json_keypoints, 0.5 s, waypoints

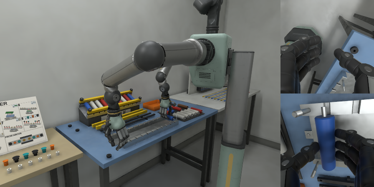R 358 -176 68, -6 -20 -98, 29 93 -21, 26, tips 0 -22 144, 23 21 146, 0 21 146, -23 21 146. L 366 472 129, -6 -1 -100, 100 0 -6, 24, tips 0 22 145, 23 -20 147, 0 -20 147, -23 -20 147. Base. Camera -136 1150 579, 47 -85 -23, -87 -49 0
{"right": {"points": [365.7, -151.9, 185.7, 351.6, -196.9, 73.1, 364.9, -154.4, 63.6], "thumb": [0.0, -22.3, 144.2], "index": [23.0, 21.1, 146.5], "middle": [0.0, 21.0, 146.3], "ring": [-23.0, 20.9, 146.3]}, "left": {"points": [373.4, 473.2, 249.1, 387.9, 472.4, 128.0, 344.2, 472.3, 130.7], "thumb": [0.0, 21.6, 144.7], "index": [23.0, -19.9, 146.5], "middle": [0.0, -19.9, 146.5], "ring": [-23.0, -19.9, 146.5]}, "base": [0.0, 0.0, 0.000]}

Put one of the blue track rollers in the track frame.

{"right": {"points": [369.8, -151.8, 162.8, 355.7, -196.4, 50.1, 368.7, -154.9, 40.8], "thumb": [0.0, -23.4, 144.4], "index": [23.0, 22.1, 146.5], "middle": [0.0, 22.0, 146.3], "ring": [-23.0, 21.9, 146.3]}, "left": {"points": [373.7, 472.6, 249.3, 388.6, 472.0, 128.2, 344.1, 471.9, 130.9], "thumb": [0.0, 22.0, 144.8], "index": [23.0, -20.3, 146.6], "middle": [0.0, -20.3, 146.6], "ring": [-23.0, -20.3, 146.6]}}
